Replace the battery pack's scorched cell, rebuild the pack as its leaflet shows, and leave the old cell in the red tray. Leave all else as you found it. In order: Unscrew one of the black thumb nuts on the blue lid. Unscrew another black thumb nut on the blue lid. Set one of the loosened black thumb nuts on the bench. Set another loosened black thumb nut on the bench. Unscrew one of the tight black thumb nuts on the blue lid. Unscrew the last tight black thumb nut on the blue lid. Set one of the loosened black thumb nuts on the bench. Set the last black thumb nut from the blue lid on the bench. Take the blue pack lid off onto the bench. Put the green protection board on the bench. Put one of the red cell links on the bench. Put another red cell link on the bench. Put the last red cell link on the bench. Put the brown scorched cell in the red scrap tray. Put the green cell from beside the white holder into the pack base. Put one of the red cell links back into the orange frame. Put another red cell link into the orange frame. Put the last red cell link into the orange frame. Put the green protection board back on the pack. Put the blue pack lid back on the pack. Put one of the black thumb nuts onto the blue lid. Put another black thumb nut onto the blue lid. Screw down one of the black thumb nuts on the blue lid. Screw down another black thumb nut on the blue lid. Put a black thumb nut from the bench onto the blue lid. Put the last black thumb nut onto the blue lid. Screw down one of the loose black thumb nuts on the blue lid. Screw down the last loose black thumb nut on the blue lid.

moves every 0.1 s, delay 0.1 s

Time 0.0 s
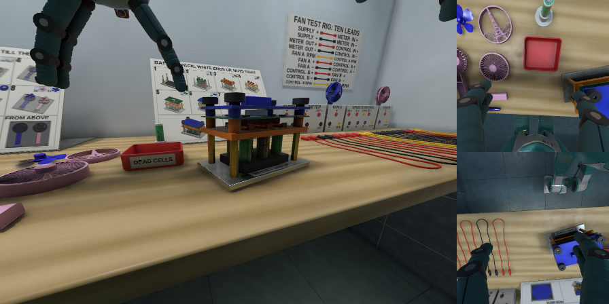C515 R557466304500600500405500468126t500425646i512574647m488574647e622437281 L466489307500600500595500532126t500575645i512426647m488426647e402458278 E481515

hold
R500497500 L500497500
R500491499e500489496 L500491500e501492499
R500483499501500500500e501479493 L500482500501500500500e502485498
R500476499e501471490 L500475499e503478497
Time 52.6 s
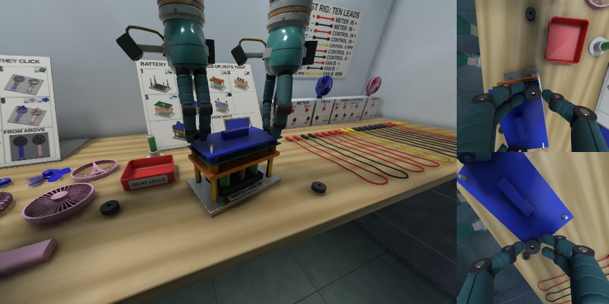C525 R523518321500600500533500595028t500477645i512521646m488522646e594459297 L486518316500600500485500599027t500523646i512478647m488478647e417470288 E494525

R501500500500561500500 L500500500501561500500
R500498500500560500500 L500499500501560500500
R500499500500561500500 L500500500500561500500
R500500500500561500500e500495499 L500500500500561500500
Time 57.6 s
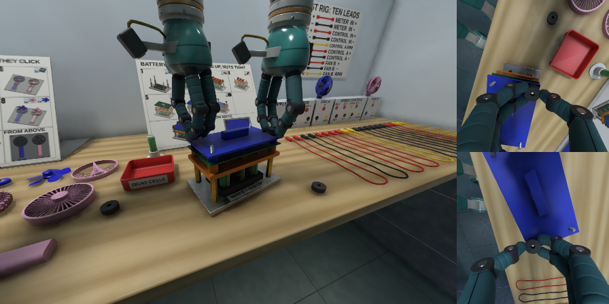C525 R524519321500600500453500588017t500481645i512515645m488514646e595460297 L486518316500600500418500557015t500518645i512485646m488486646e417471288 E494525

R499500500500443500500t500508498i500494499m500495499 L501500500500443500500t500492497i500505498m500505498
R499500500500464500500t500503499i500498499m500499499 L501500500500464500500t500497499i500502499m500502499
R499500500500487500500t500499500i500501500m500501500 L501500500500487500500t500501500i500499500m500499500
Rt500498500i500502500m500502500 Lt500502500i500497500m500497500
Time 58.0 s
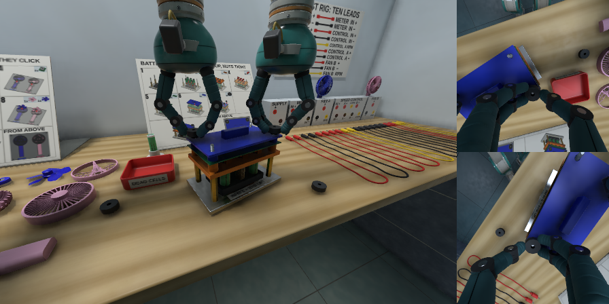C525 R524518321500600500409500542018t500480645i512516646m488514646e595461297 L486518316500600500400500495016t500519645i512485646m488486646e417471288 E494525

Rt500498500i500503500m500503500 L500500500t500502499i500496500m500496500
Lt500503499i500496500m500496500
Lt500502500m500497500
Li500498500m500497500
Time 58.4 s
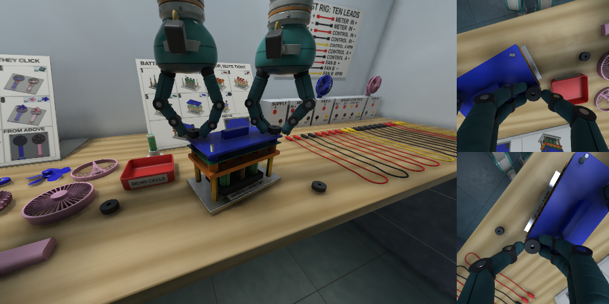C525 R523518321500600500409500541023t500477645i512518646m488517646e594461297 L486518316500600500400500494023t500522645i512481646m488482646e417471288 E494525

R500500500500504500500e501496499 L500500500500504500500i500498500m500497500
R500500500500525500500e501496499 L500500500500525500500i500498500
R501500500500547500500 L500500500500548500500i500498501
R500501500500558500500 L499500500500558500500
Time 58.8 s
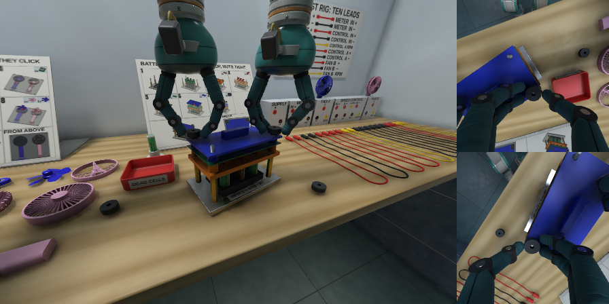C525 R523518321500600500422500563024t500477645i512519646m488518646e594460297 L486518316500600500402500520027t500523645i512479646m488479646e417471288 E494525

R500500500500560500500i500501500m500503500 L500499500500560500500
R499500500500561500500i500502501m500504501e500496500 L500500500500561500500
R500500500500561500500 L500500500500560500500
R500499500500561500500i500502501 L500500500500561500500
